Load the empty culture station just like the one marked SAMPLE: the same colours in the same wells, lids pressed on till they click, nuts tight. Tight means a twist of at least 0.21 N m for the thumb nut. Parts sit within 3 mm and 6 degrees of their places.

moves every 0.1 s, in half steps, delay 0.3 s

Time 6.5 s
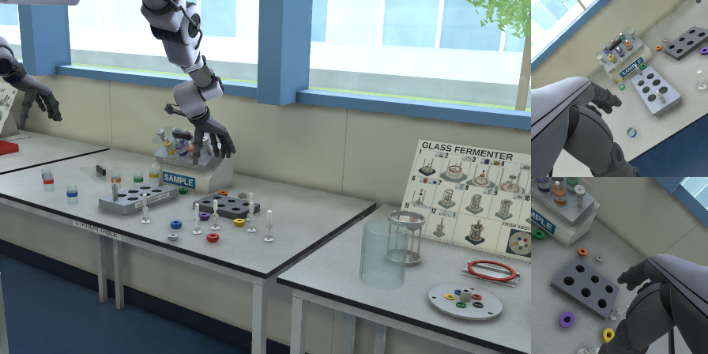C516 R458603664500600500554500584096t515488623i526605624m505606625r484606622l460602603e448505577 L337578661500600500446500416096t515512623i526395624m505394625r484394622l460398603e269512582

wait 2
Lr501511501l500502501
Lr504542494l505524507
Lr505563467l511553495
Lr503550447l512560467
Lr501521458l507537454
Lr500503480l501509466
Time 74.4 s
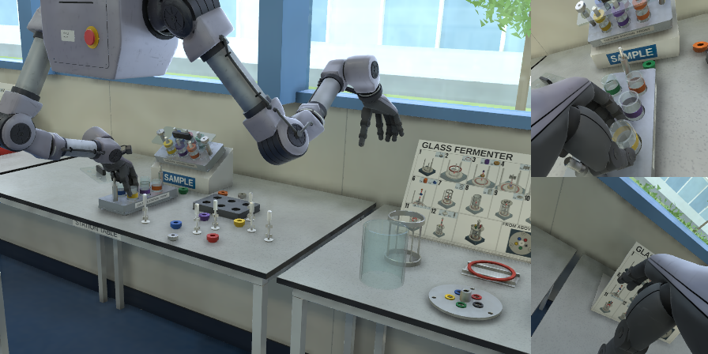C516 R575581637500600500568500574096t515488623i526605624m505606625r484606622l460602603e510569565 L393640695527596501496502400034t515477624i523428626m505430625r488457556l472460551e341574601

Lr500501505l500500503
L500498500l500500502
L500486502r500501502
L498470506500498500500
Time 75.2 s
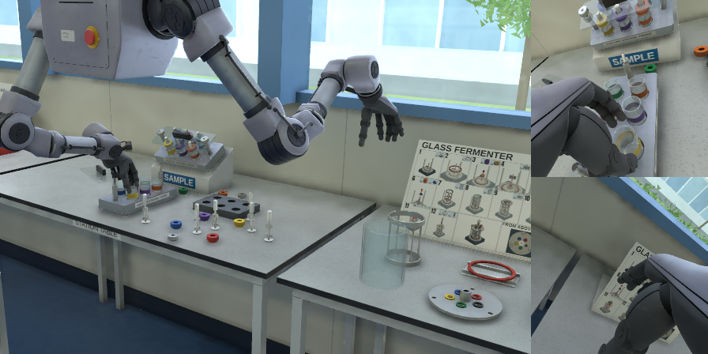C516 R575581637500600500568500574096t515488623i526605624m505606625r484606622l460602603e510569565 L393636696527596501497502400046t514484624i523423626m505423625r489460566l473462559e341574601

L470462586500468502500
L473474578500470502500
L478490561500478502500
L485500541500484500500
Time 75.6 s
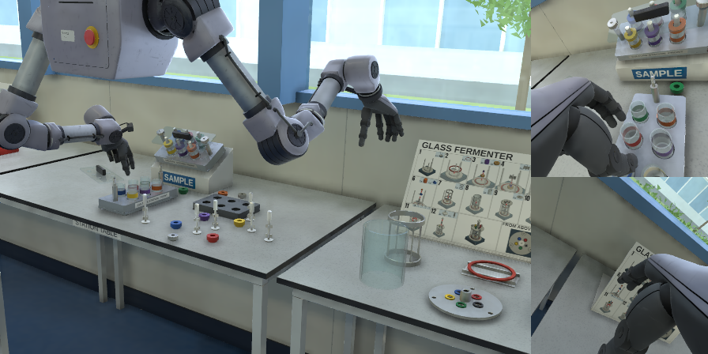C516 R575581637500600500568500574096t515488623i526605624m505606625r484606622l460602603e510569565 L388624708527596505513502401046t514484624i523423626m505423625r489460566l473462559e335575610

L493504520
L498502506
hold
hold
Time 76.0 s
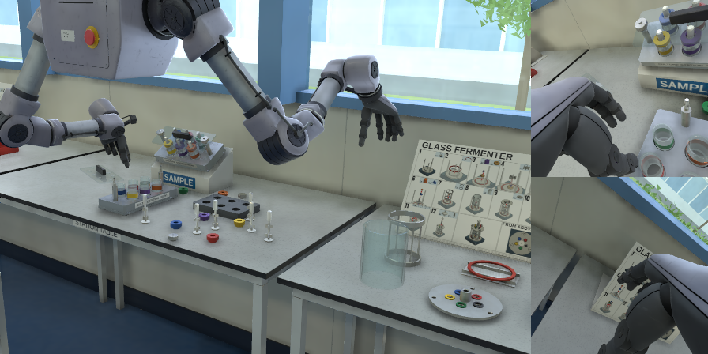C516 R575581637500600500568500574096t515488623i526605624m505606625r484606622l460602603e510569565 L384622720525596509528501404046t514484624i523423626m505423625r489460566l473462559e332576623

B499500500
B494496496
B486489490
B475481483
B466475476
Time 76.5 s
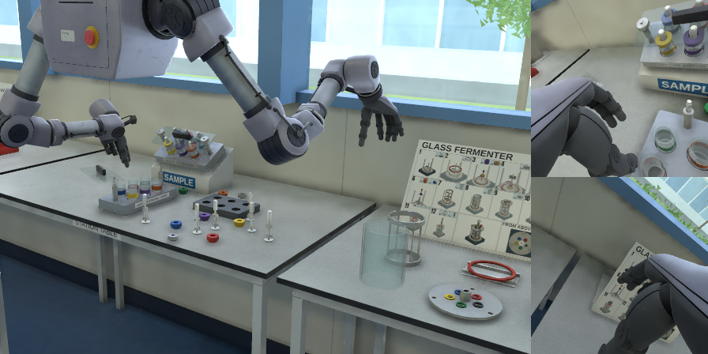C516 R575581636500600500568500574096t515488623i526605624m505606625r484606622l460602603e510569565 L384622720525596509528502404046t514484624i523423626m505423625r489460566l473462559e331576624

B457469470
B451465466
B449463465
B448462464
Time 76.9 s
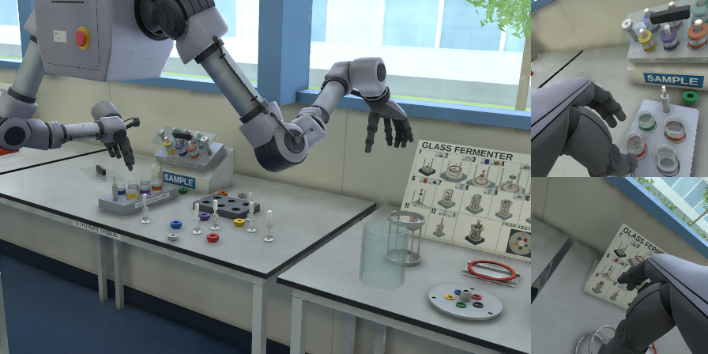C516 R577581613500600500572500570096t515488623i526605624m505606625r484606622l460602603e508569549 L391622707526596508522502403046t514484624i523423626m505423625r489460566l473462559e333576616

B449463465
B452465467
B456468470
B464474475
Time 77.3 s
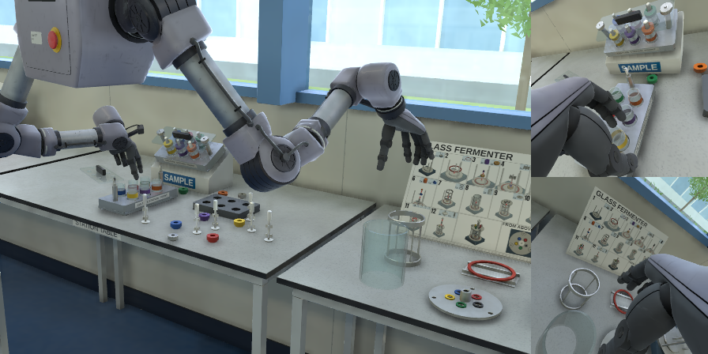C516 R577581568500600500579500562096t515488623i526605624m505606625r484606622l460602603e502569512 L402622681526596505512502401046t514484624i523423626m505423625r489460566l473462559e335576597

B474481481
L502496506502500500500 B484488489
L502498506
hold
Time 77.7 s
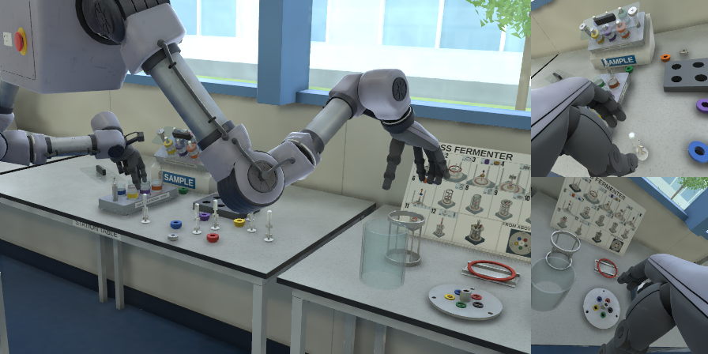C516 R573581531500600500583500555096t515488623i526605624m505606625r484606622l460602603e493569481 L408623659526596502504502400046t514484624i523423626m505423625r489460566l473462559e334576580

hold
hold
hold
hold
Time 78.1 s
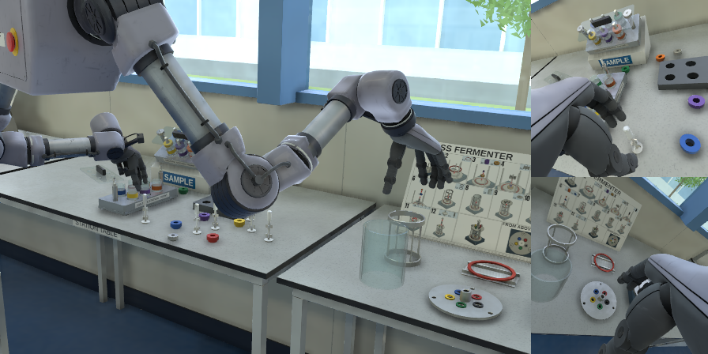C516 R573581527500600500584500554096t515488623i526605624m505606625r484606622l460602603e491569474 L409622657526596503502503400046t514484624i523423626m505423625r489460566l473462559e334576576

hold
L502498506502498506500t501498500i500502500m500502500
L503498512501494512500t501494500i499506500m500506500
L505502520503492518500t500491500m500505500
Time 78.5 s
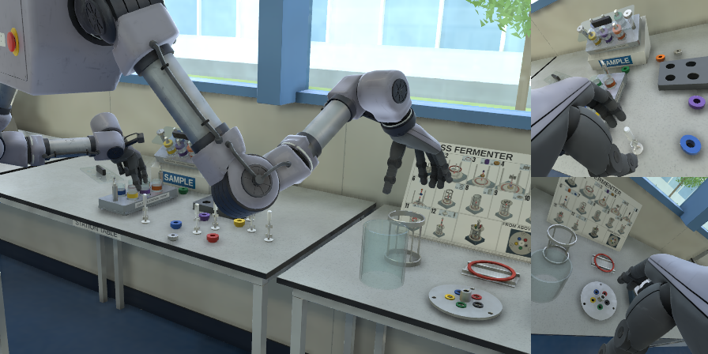C516 R573581527500600500584500554096t515488623i526605624m505606625r484606622l460602603e491569474 L409622657526596503502502400046t514484624i523423626m505423625r489460566l473462559e334576577

L506510526504490522500t500496500i499506500m500505500
L506516526502488524500t500496500i499506500m500505500
L506518524502488524500t500497500m500505500
L503520518503492520500t500496500
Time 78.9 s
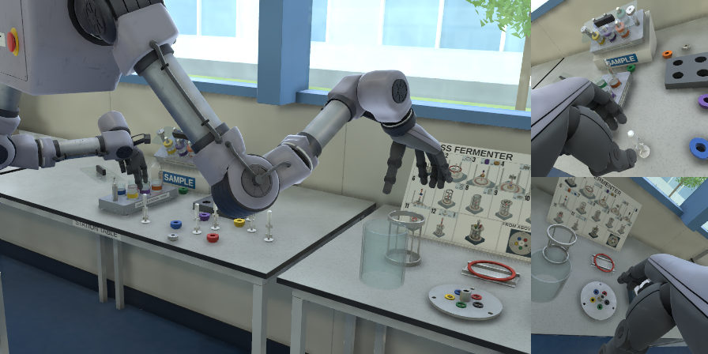C516 R573581527500600500584500554096t515488623i526605624m505606625r484606622l460602603e491569474 L409623660516598505506505400034t515477624i523429626m505428625r489460566l473462559e340579577

L501520512501494514500t500493499i500504499m500503499r500500499
L500514506t500499500i500500499m500501500r500499500
Li500499500m500499500
Lm500499500r500500501
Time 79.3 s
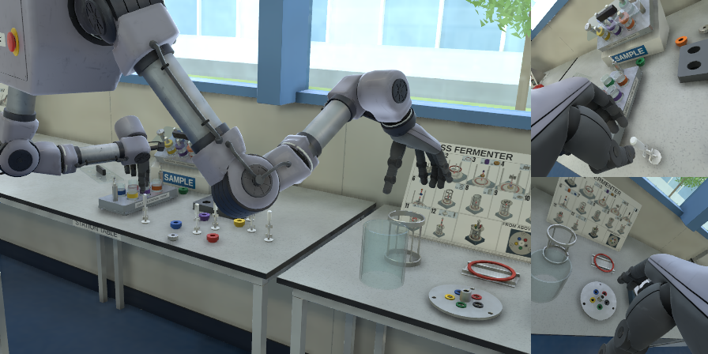C516 R573581527500600500584500554096t515488623i526605624m505606625r484606622l460602603e491569474 L409627664501600507513507401025t515473624i522434626m505434625r489460566l473462559e352583579

hold
L500502500
L500512498
L500524498
L500528498
